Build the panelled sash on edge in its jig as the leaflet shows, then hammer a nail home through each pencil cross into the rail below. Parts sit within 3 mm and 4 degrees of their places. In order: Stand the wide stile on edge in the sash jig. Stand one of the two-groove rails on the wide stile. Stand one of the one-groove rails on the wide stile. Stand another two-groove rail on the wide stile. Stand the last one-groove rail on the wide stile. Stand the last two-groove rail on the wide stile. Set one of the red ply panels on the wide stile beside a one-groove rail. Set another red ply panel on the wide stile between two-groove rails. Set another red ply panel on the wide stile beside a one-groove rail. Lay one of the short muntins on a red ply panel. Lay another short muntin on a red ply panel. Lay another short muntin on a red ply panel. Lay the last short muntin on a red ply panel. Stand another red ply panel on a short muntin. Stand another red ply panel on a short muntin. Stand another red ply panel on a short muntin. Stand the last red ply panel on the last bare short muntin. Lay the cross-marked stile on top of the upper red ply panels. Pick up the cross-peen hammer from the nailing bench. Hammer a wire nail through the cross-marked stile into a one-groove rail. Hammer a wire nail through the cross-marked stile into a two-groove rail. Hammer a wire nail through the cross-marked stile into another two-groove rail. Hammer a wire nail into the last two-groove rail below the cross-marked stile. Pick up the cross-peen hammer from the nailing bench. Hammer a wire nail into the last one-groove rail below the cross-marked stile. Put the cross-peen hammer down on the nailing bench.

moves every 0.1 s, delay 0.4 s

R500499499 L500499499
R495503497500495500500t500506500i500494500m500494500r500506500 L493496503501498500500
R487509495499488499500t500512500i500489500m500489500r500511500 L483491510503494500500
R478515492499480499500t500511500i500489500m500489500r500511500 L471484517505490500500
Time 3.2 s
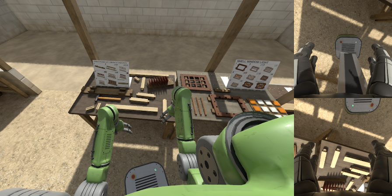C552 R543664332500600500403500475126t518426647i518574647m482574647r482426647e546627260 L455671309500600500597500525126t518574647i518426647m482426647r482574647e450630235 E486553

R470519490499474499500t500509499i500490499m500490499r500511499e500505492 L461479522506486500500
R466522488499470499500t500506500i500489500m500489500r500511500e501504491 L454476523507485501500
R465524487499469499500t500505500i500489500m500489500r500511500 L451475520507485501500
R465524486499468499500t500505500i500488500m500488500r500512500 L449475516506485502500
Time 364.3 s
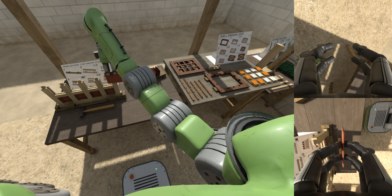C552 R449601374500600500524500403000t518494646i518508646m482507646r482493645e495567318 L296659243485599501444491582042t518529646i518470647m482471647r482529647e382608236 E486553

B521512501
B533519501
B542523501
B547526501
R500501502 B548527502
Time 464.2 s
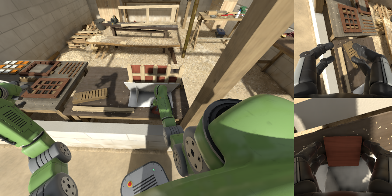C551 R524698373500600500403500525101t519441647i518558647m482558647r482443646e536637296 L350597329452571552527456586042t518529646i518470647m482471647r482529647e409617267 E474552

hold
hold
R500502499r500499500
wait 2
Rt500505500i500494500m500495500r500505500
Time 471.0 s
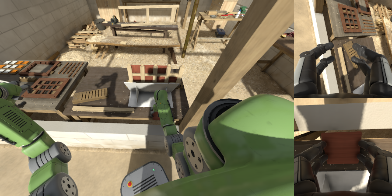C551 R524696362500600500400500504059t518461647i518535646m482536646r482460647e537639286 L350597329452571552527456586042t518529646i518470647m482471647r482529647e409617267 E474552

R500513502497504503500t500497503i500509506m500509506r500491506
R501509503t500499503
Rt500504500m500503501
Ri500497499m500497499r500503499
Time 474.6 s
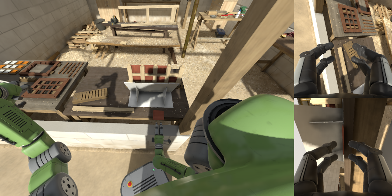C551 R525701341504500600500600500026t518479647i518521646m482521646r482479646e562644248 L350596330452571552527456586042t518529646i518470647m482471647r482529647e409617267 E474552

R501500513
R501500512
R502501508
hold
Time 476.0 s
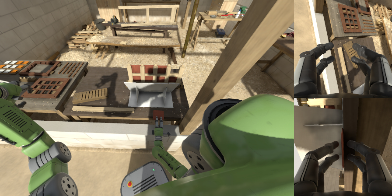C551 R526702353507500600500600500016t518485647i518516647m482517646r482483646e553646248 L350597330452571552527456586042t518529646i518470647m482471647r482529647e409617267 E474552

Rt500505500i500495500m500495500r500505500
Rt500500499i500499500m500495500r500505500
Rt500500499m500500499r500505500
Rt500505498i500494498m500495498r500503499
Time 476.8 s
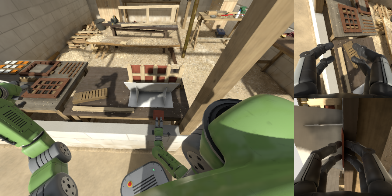C551 R526702353507500600500600500003t518491647i518510647m482510647r482491647e553646248 L350597330452571552527456586042t518529646i518470647m482471647r482529647e409617267 E474552

hold
R500497500
R500491501
R501485503
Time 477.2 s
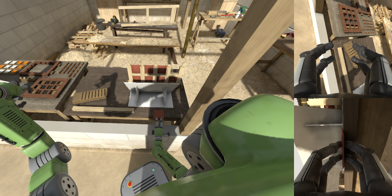C551 R526701353507500600500600500000t518493647i518508647m482507646r482492646e553646248 L350597330452571552527456586042t518529646i518470647m482471647r482529647e409617267 E474552

R502484503
R501487502
R500494500
R500498500
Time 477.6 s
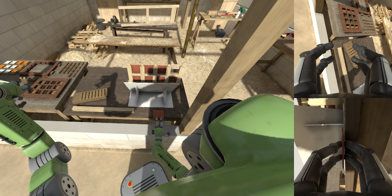C551 R526699353507500600500600500000t518493647i518508647m482507646r482492646e554645246 L350597330452571552527456586042t518529646i518470647m482471647r482529647e409617267 E474552

hold
hold
R496485501494500501500
R492469503488500501500
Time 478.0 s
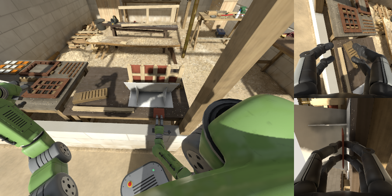C551 R526695354507500600500600500000t518493647i518508647m482507646r482492646e555644244 L350596330452571552527456586042t518529646i518470647m482471647r482529647e409617267 E474552

R488454504482500501500
R486449505480500501500
R483442506478499502500
R482439507476499501500
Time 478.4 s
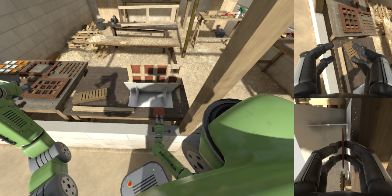C551 R524689355507508599499600492000t518493647i518508647m482507646r482492646e558642240 L350597330452571552527456586042t518529646i518470647m482471647r482529647e409617267 E474552

R481436508476499501500e484487518
R479437507477499501500e476495530 Le501499500
R479438505480499501500
R479439505484499501500
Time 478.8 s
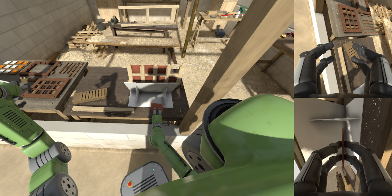C551 R518666357507538592497593462000t518493647i518508647m482507646r482492646e560633239 L350596330452571552527456586042t518529646i518470647m482471647r482529647e409617267 E474552

R480439506487500501500
R481439507487500501500
R484442516487500500500
R488447528488500500500e458467562 Le500500501
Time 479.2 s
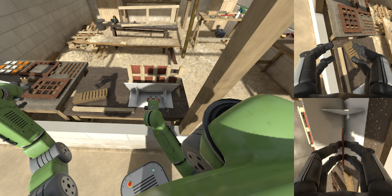C551 R509641359505561579497579439000t518493647i518508647m482507646r482492646e549631252 L350597330452571552527456586042t518529646i518470647m482471647r482529647e409618267 E474552

R499458541490500501500e464475567
R513471551492500501500
R528484554495500500500
R538492552498500500500
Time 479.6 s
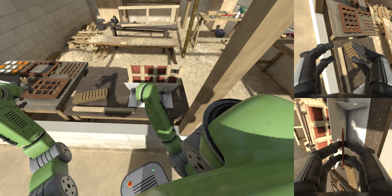C551 R503621364504573569497569427000t518493647i518508647m482507646r482492646e538623268 L350597330452571552527456586042t518529646i518470647m482471647r482529647e409618267 E474552

R543498549
R545500548500500500500
R545501549
R545501549
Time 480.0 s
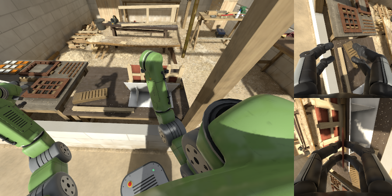C551 R511609387504580560497560420000t518493647i518508647m482507646r482492646e529611296 L350597329452571552527456586042t518529646i518470647m482471647r482529647e409617267 E474552

R543502548
R542501546501500500500
R536501538
R528501529501501500500
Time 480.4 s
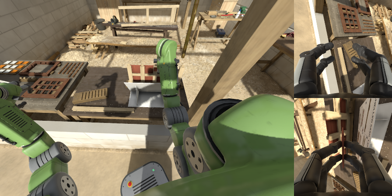C551 R529608407503581559497559419000t518493647i518508647m482507646r482492646e535606311 L350597329452571552527456586042t518529646i518470647m482471647r482529647e409617267 E474552

R516502516
R507502506
R501503500501500500500
R500502499
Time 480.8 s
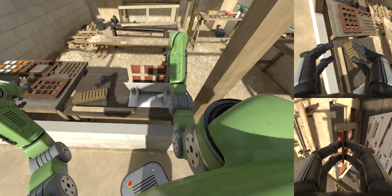C551 R543608423503581558497559419000t518493647i518508647m482507646r482492646e541600322 L350597329452571552527456586042t518529646i518470647m482471647r482529647e408617266 E474552

hold
R501501499
R503501498 B500499502
R505501497500501500500 B500499504
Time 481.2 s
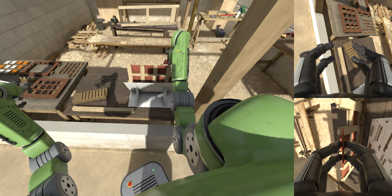C551 R545608425503581559496559419000t518493647i518508647m482507646r482492646e542599324 L350597329452571552527456586042t518529646i518470647m482471647r482529647e409617267 E474552

R507500496 B501498506
R508500495500502500500 B501498507
R510500494500502500500 B501497508
R512501493500502500500 B501496510
R515500491500502500500 B502495512
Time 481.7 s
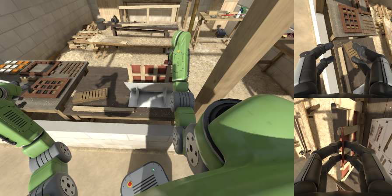C551 R546609425504581559496559419000t518493647i518508647m482507646r482492646e542600323 L350597329452571552527456586042t518529646i518470647m482471647r482529647e408617267 E474552

R516501491500503500500 B502495514
R517501490500504500500 B502495515
R518501489500504500500 B502495516
R519499488500503500500 B502494517
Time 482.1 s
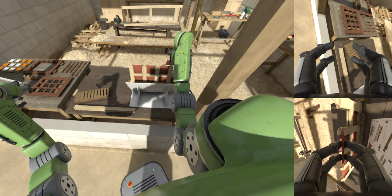C551 R550608423505581559494559420000t518493647i518508647m482507646r482492646e544601322 L350597329452571552527456586042t518529646i518470647m482471647r482529647e409617266 E474552

R521500487500504500500 B502493519
R523501486500504500500 B502493520
R524502485499504500500 B503493521
R524500484500504499500 B503492522
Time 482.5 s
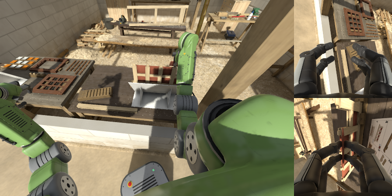C551 R557608419508581559490559420000t518493647i518508647m482507646r482492646e546602319 L350597329452571552527456586042t518529646i518470647m482471647r482529647e409617266 E474552

R524500483500505499500 B503491524
R524500482500505500500 B503492524
R526500481500505500500 B503492524
R525501480500505500500 B503491525
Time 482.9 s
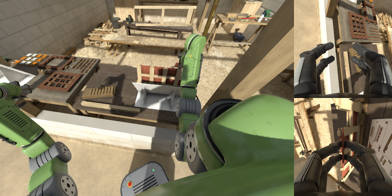C551 R567608413511581558485559421000t518493647i518508647m482507646r482492646e549604316 L350597329452571552527456586042t518529646i518470647m482471647r482529647e408617266 E474552

R525501479499506500500 B503491526
R526500478499506500500 B503491526
R525500478500505500500 B503491525
R524501477500505500500 B503491526
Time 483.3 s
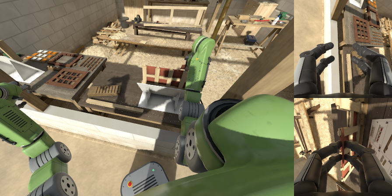C551 R577608406516580558480560422000t518493647i518508647m482507646r482492646e552606312 L350597329452571552527456586042t518529646i518470647m482471647r482529647e409617266 E474552

R525500477500505500500 B503491526
R524500477499506500500 B503491526
R523501477499506500500 B503491525
R522501477500505500500 B503491525
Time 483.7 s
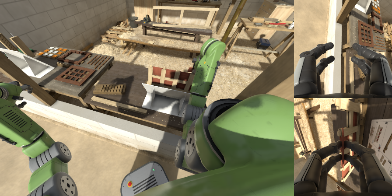C551 R588608397520580556474560424000t518493647i518508647m482507646r482492646e555608307 L350597329452571552527456586042t518529646i518470647m482471647r482529647e408617266 E474552

R521501477500505500500 B503491524
R521500476500505500500 B503492524
R520500477500505500500 B503492524
R518501478499504500500e502499488 Le500500501 B503492523
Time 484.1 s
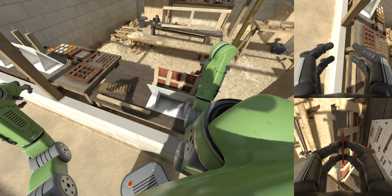C551 R596608390524581554469559425000t518493647i518508647m482507646r482492646e558609303 L350597329452571552527456586042t518529646i518470647m482471647r482529647e408617267 E474552

R517500478499504500500 B503492521
R517501479500504500500 B503493520
R515501480500504500500 B502493519
R514500481500504500500 B502494518
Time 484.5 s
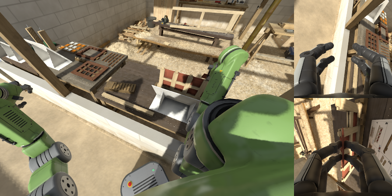C551 R606608379527580553463559428000t518493647i518508647m482507646r482492646e560610298 L350597330452571552527456586042t518529646i518470647m482471647r482529647e408617266 E474552

R513500482500504500500 B502494517
R511500483500503500500 B502495516
R509501485499503500500 B502495514
R509501487499503500500 B501496512
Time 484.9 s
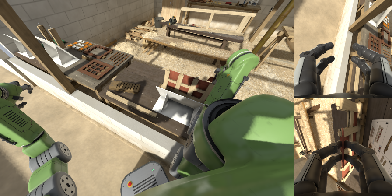C551 R612608371530581551460559430000t518493647i518508647m482507646r482492646e561610293 L350597329452571552527456586042t518529646i518470647m482471647r482529647e408618266 E474552

R508501488 B501496510
R507501489500502500500 B501497509
R506500491 B501497508
R504500494 B501498506
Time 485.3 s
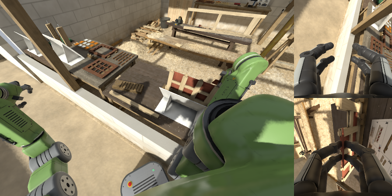C551 R616608365532581549457559432000t518493647i518508647m482507646r482492646e561611291 L350597330452571552527456586042t518529646i518470647m482471647r482529647e408618267 E474552

R502500495500501500500 B501499504
hold
hold
hold
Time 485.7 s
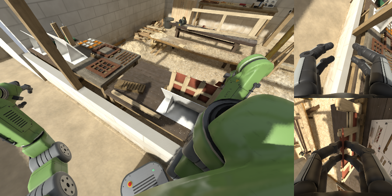C551 R619608361533581548455559433000t518493647i518508647m482507646r482492646e562611289 L350597330452571552527456586042t518529646i518470647m482471647r482529647e408618267 E474552

R501501499
R501501499
hold
hold
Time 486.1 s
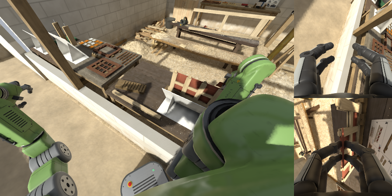C551 R620608360534581548454559433000t518493647i518508647m482507646r482492646e562611289 L350597329452571552527456586042t518529646i518470647m482471647r482529647e408618267 E474552

R513500503494500504500
R527500508487500509500
R537499512483500511500
R538500513483499512500
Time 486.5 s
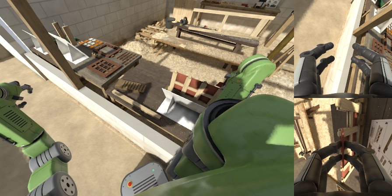C551 R620608360534581548454559433000t518493647i518508647m482507646r482492646e562611289 L350597330452571552527456586042t518529646i518470647m482471647r482529647e408618267 E474552

R537500513483499512500
R533500512485500511500
R530501512486500509500t500515493i500477487m500480490r500520489
R528502513487500508500
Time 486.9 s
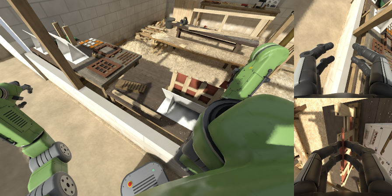C551 R630609364523592532448540424000t518493647i518508647m482507646r482492646e571599297 L350597330452571552527456586042t518529646i518470647m482471647r482529647e408618267 E474552

R524506512489500507500e529469527
R519510509492500505500e524481522
R511510505496500503500
R505504501499500500500
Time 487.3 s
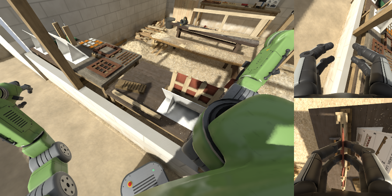C551 R644610370506600508445510417000t518493647i518508647m482508646r482492646e590573313 L350597330452571552527456586042t518529646i518470647m482471647r482529647e408618267 E474552

hold
hold
hold
hold
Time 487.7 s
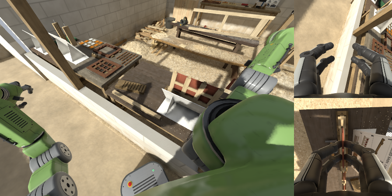C551 R649613372500600499444499417000t518493647i518508647m482508646r482492646e596568319 L350597329452571552527456586042t518529646i518470647m482471647r482529647e408618266 E474552

R500509499500499500500
R500516500499499501500
R499518499499499501500
R500513499
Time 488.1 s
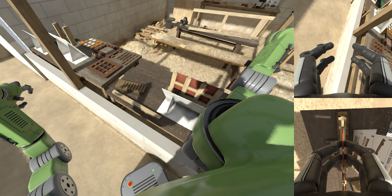C551 R650613372501600500444500417000t518493647i518508647m482508646r482492646e596568319 L350597329452571552527456586042t518529646i518470647m482471647r482529647e408618267 E474552

R500513498
R500511499
hold
R500502499
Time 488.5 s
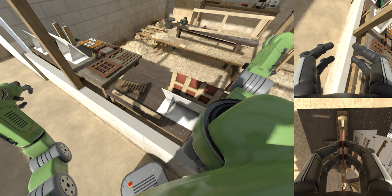C551 R649619372500600499446499416000t518493647i518508647m482508646r482492646e596572320 L350597329452571552527456586042t518529646i518470647m482471647r482529647e408618267 E474552

hold
hold
hold
hold
